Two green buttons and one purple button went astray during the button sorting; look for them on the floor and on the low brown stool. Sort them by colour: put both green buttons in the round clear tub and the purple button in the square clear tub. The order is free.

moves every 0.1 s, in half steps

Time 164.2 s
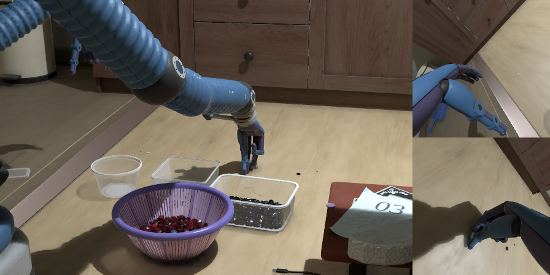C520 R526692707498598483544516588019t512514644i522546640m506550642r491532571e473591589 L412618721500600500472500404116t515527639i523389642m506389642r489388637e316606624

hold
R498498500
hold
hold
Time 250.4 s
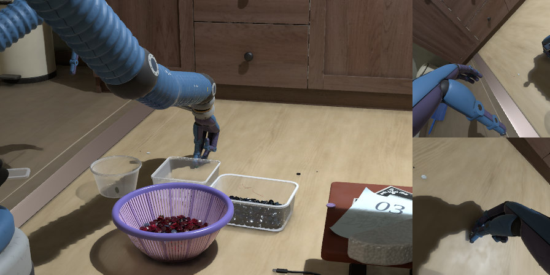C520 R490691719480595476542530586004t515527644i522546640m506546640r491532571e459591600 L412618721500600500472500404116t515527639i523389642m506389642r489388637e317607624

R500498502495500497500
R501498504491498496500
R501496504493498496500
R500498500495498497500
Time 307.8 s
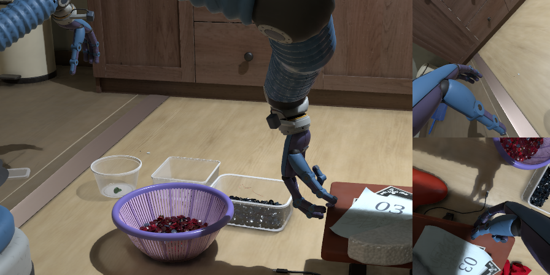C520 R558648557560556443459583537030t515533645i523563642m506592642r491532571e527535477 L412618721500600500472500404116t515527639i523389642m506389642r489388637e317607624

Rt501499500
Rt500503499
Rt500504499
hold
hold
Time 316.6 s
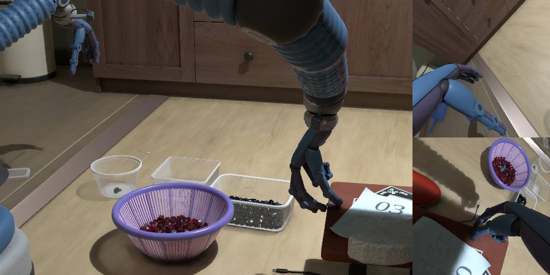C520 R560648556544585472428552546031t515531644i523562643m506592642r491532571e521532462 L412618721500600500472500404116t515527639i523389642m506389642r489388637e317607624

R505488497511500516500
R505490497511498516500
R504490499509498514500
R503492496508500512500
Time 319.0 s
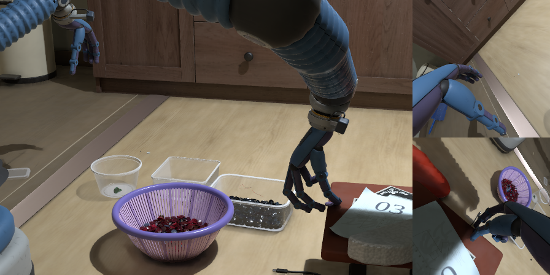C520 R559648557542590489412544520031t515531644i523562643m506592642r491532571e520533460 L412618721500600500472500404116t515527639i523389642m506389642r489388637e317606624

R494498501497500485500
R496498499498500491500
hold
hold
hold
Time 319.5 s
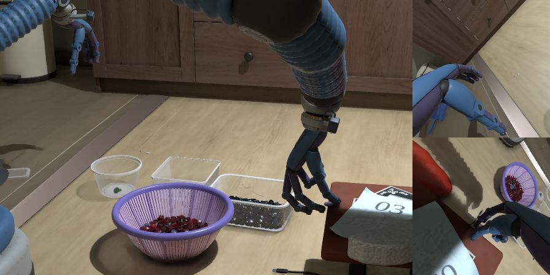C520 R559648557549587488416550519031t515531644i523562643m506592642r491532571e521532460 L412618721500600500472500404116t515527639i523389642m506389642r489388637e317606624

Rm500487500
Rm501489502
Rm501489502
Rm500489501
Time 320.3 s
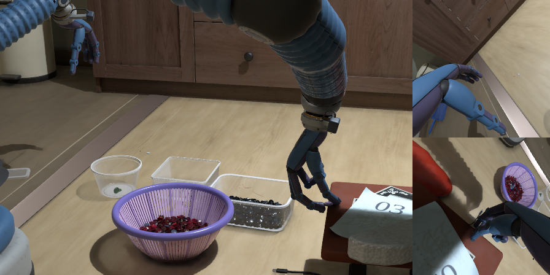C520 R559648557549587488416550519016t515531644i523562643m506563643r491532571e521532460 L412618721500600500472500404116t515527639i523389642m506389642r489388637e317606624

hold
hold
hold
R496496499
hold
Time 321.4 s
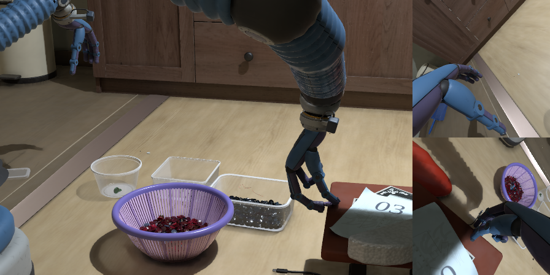C520 R558648557549587488416550519016t515531644i523562643m506562642r491532571e520532460 L412618721500600500472500404116t515527639i523389642m506389642r489388637e317606624

hold
hold
hold
hold
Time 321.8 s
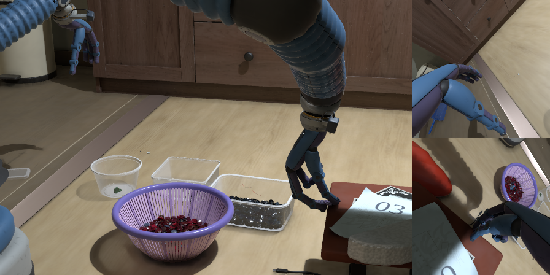C520 R558648557549587488416550519011t515531644i523557643m506557642r491532571e520532460 L412618721500600500472500404116t515527639i523389642m506389642r489388637e317606624

hold
hold
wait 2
R500494500503500507500
R502492498504500513500
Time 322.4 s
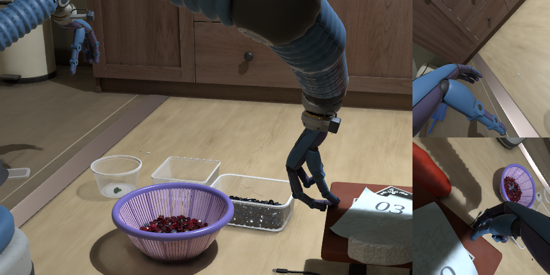C520 R558648557546588489414547520011t515531644i523557643m506557642r491532571e520532460 L412618721500600500472500404116t515527639i523389642m506389642r489388637e317606624

R502492498505500517500
R504492499506500520500e504506509
R504492499506500522500e505508513
R507492497504500523500
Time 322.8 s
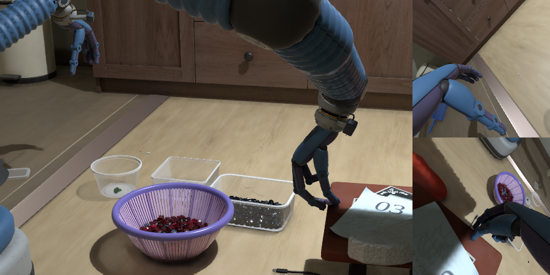C520 R558648557534594492409535521011t515531644i523557643m506557642r491532571e520533460 L412618721500600499472499404116t515527639i523389642m506389642r489388637e317607624

R506490499505500524500
R507492497506500522500
R507494497504500519500
R507492497503500517500
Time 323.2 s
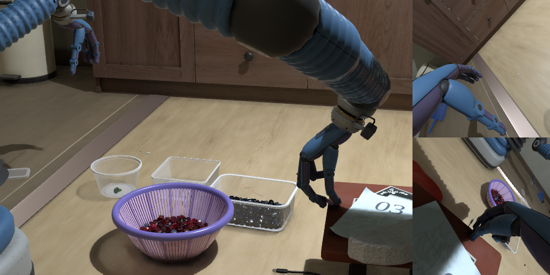C520 R559647557517598496404518522011t515531644i523557643m506557642r491532571e520536462 L412618721500600500472500404116t515527639i523389642m506389642r489388637e317607624

R505492497504500513500
R502494498502500509500
R500496498501500504500
hold
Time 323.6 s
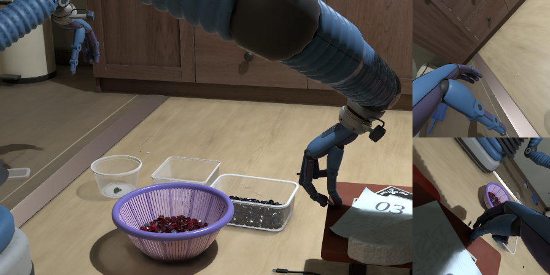C520 R559647557511599497403512522011t515531644i523557643m506557642r491532571e520538463 L412618721500600500472500404116t515527639i523389642m506389642r489388637e317607624

hold
hold
R500494500501500504500
R500494498501500506500
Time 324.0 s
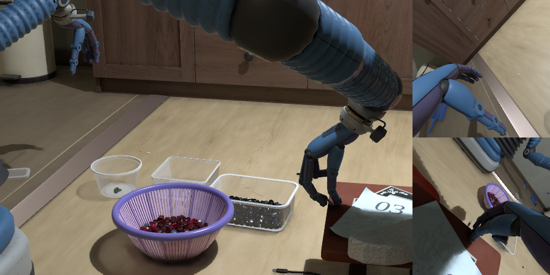C520 R559647557509600498403510522011t515531644i523557643m506557642r491532571e520538464 L412618721500600500472500404116t515527639i523389642m506389642r489388637e317607624

R500494498501500506500
R500494498501500506500
hold
hold
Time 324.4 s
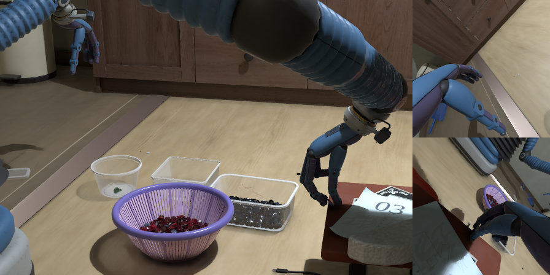C520 R559647556506600498403506522011t515531644i523557643m506557642r491532571e520539464 L412618721500600500472500404116t515527639i523389642m506389642r489388637e317607624

hold
Ri500494500
hold
hold
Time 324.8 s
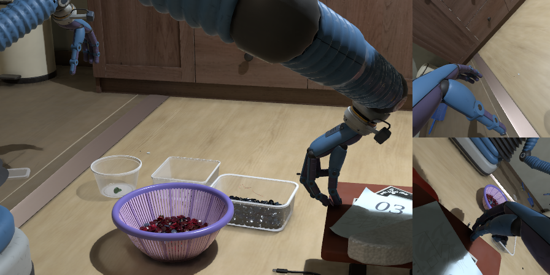C520 R559646556506600498403506522008t515531644i523551643m506557642r491532571e520539464 L412618721500600500472500404116t515527639i523389642m506389642r489388637e317607624

hold
hold
hold
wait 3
Rt500503500i500498500
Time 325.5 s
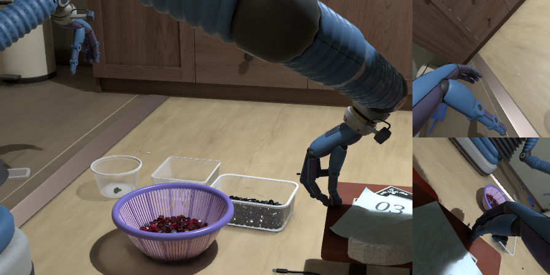C520 R559646556506600498403506522008t515531644i523551643m506557642r491532571e520539464 L412618721500600500472500404116t515527639i523389642m506389642r489388637e317607624

hold
hold
Rt500503499i499499499
Rt501505499i499498498
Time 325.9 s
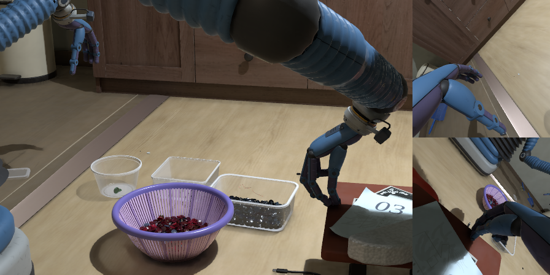C520 R559646556506600498403506522005t515533644i523550643m506557642r491532571e520539464 L412618721500600500472500404116t515527639i523389642m506389642r489388637e317607624

Rt501506499
Ri499496498
Rt502502500i499494498
Rt501500500i498492498
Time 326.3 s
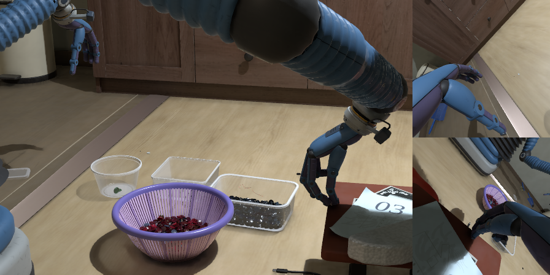C520 R559646556506600498403506522003t515536643i523550642m506557642r491532571e520539464 L412618721500600500472500404116t515527639i523389642m506389642r489388637e317607624

Rt501498500i498491498
hold
hold
R498486500
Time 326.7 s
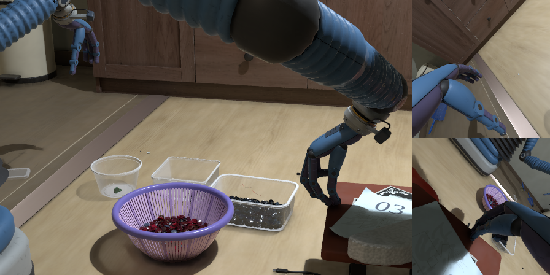C520 R559646556506600498403506522004t515533644i522547643m506557642r491532571e520539464 L412618721500600500472500404116t515527639i523389642m506389642r489388637e317607624

R498476500
R498466502
R495462503e504486499
R495462503
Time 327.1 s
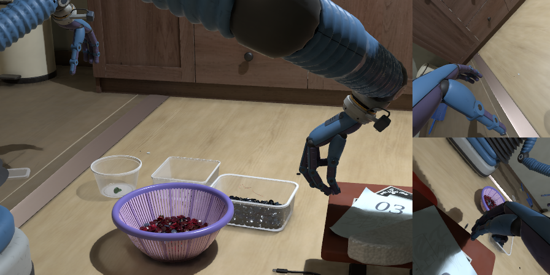C520 R559641557506600498403506522004t515533644i522547643m506557642r491532571e520537463 L412618721500600500472500404116t515527639i523389642m506389642r489388637e317607624

R498466502
R498478500
hold
hold
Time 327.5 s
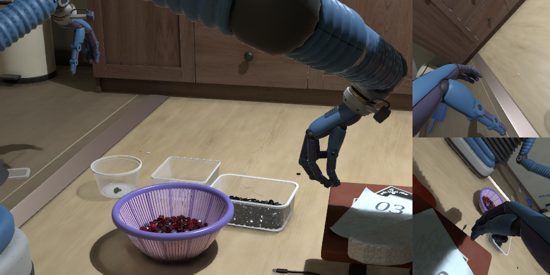C520 R559637557506600498403506522004t515533644i522547643m506557642r491532571e520535462 L412618721500600500472500404116t515527639i523389642m506389642r489388637e317607624

R489492516
R475490534500502500500
R461486553500506500500
R450486567502512500500e516498530
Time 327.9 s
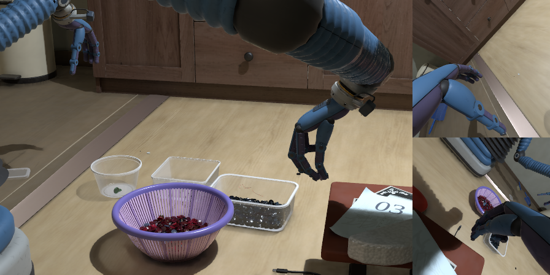C520 R554636564506600497403506524004t515533644i522547643m506557642r491532571e521535464 L412618721500600500472500404116t515527639i523389642m506389642r489388637e317607624

R446488579502518500500
R442494584502522500500
R440498588502526500500
R440502588504530501500
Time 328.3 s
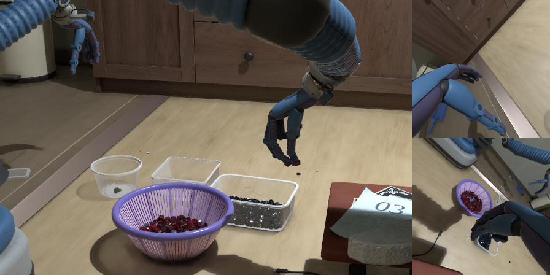C520 R541636584505600496409506541004t515533644i522547643m506557642r491532571e525536471 L412618721500600500472500404116t515527639i523389642m506389642r489388637e317607624

R439506590504532501500
R441510590504534501500
R443508591504536501500
R444508589504538501500
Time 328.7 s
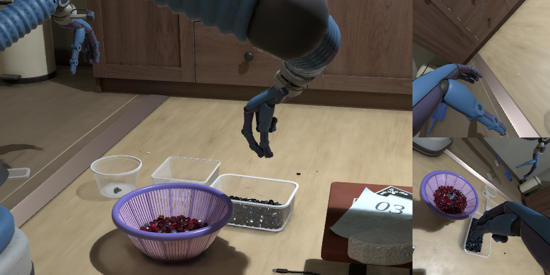C520 R529638603504600496422505563004t515533644i522547643m506557642r491532571e526542479 L412618721500600500472500404116t515527639i523389642m506389642r489388637e317607624

R444508589504538501500
R442510588504538501500
R442510588506538501500
R444510587504538501500
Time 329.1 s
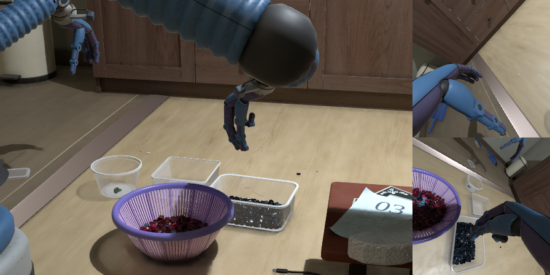C520 R517641621502600497442504582004t515533644i522547643m506557642r491532571e524553487 L412618721500600500472500404116t515527639i523389642m506389642r489388637e317607624

R444510587504538501500
R441508590504536501500
R439510590504536501500
R441510590504534499500
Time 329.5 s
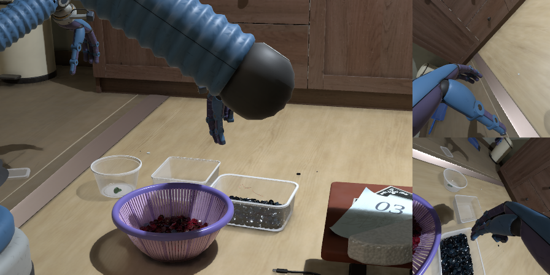C520 R507644638500600498463502593004t515533644i522547643m506557642r491532571e518569498 L412618721500600500472500404116t515527639i523389642m506389642r489388637e317607624

R441512590502532498500
R441514590502530500500
R442522588502528500500
R445532583502524498500
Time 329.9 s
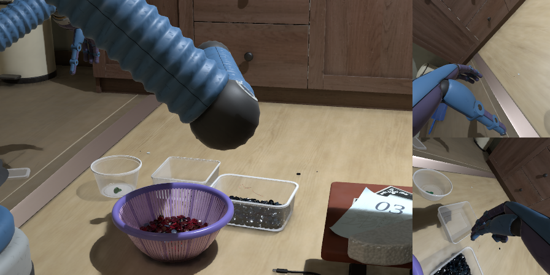C520 R493649659499600498486501599004t515533644i522547643m506557642r491532571e506587513 L412618721500600500472500404116t515527639i523389642m506389642r489388637e317607624

R451550574502518498500
R458568565502512498500
R468586547
R478596530
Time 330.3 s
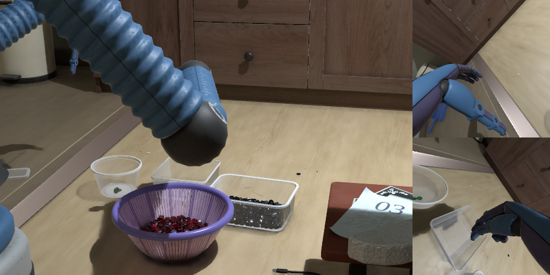C520 R486665671499600499494501600004t515533644i522547643m506557642r491532571e493599526 L412618721500600500472500404116t515527639i523389642m506389642r489388637e317607624

R489598516
R493592507
R496580501
R496566497
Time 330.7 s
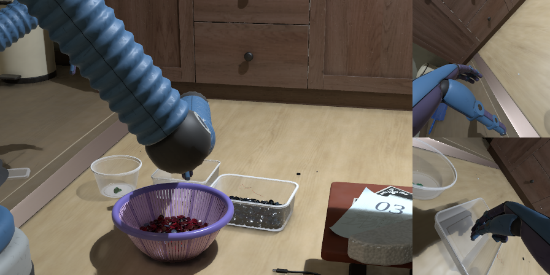C520 R484682673500600499493501600004t515533644i522547643m506557642r491532571e486604530 L412618721500600500472500404116t515527639i523389642m506389642r489388637e317607624

R498546498
R500530498
R500512500
hold
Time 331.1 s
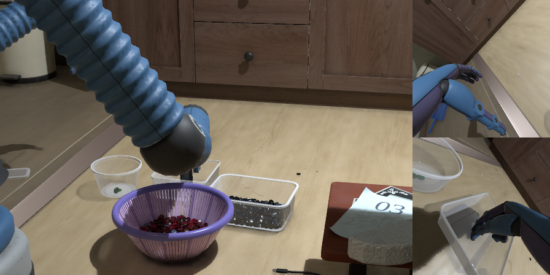C520 R484690673500600499494501600004t515533644i522547643m506557642r491532571e483606532 L412618721500600500472500404116t515527639i523389642m506389642r489388637e317607624

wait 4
R500494502
hold
hold
hold
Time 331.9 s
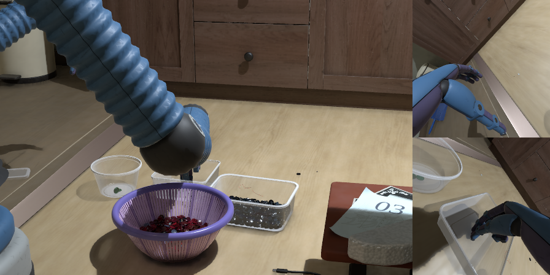C520 R484690673500600499494501600004t515533644i522547643m506557642r491532571e483606532 L412618721500600500472500404116t515527639i523389642m506389642r489388637e317607624

R500496500t501482501i499508500
Rt503476500i498508500
Rt503476500i498508500
Rt500493500i501507500
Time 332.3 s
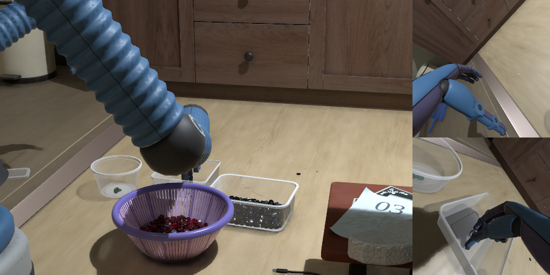C520 R484690673500600499494501600033t518508644i520556642m506557642r491532571e483606532 L412618721500600500472500404116t515527639i523389642m506389642r489388637e317607624

Rt497505500i502504500
Rt497509500i502501500
Rt499507500
hold
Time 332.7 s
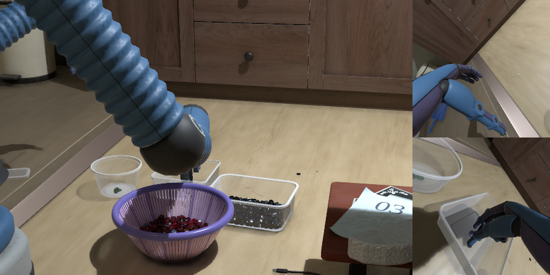C520 R484690673500600499494501600025t515518644i523558642m506557642r491532571e483606532 L412618721500600500472500404116t515527639i523389642m506389642r489388637e317607624

hold
hold
R500472500
R500446500
R500418500
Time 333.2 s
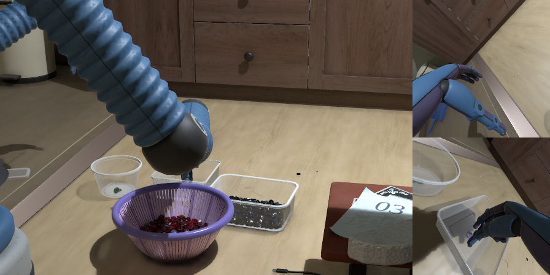C520 R484687673500600500494500600025t515518644i523558642m506557642r491532571e485605531 L412618721500600500472499404116t515527639i523389642m506389642r489388637e317607624

R500404498
R500394498
R503390495
R507390487
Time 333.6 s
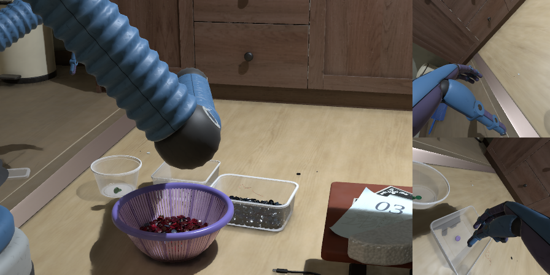C520 R484667673500600500494500600025t515518644i523558642m506557642r491532571e491600528 L412618721500600500472500404116t515527639i523389642m506389642r489388637e317607624

R510394482
R511404476
R513414474
R511432476
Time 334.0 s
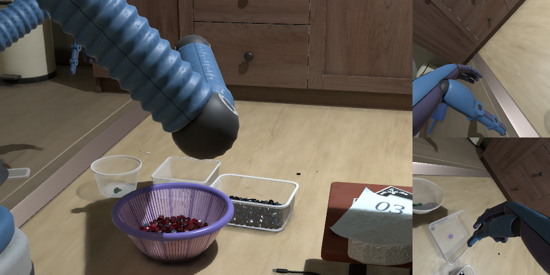C520 R487644668500600500494500600025t515518644i523558642m506557642r491532571e499594523 L412618721500600500472500404116t515527639i523389642m506389642r489388637e317607624

R509448484
R506472491
R501488496
hold
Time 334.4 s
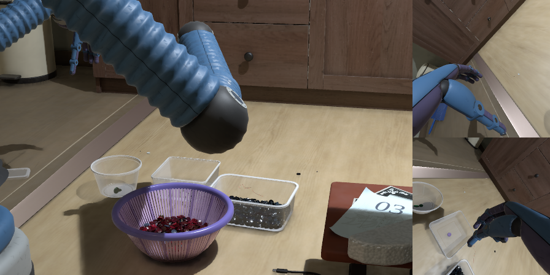C520 R488638665500600500494500600025t515518644i523558642m506557642r491532571e502591521 L412618721500600500472500404116t515527639i523389642m506389642r489388637e317607624

hold
hold
hold
hold
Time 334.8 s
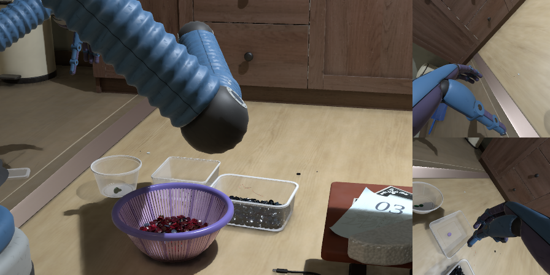C520 R488638665500600499494500600025t515518644i523558642m506557642r491532571e502591521 L412618721500600500472500404116t515527639i523389642m506389642r489388637e317607624

hold
hold
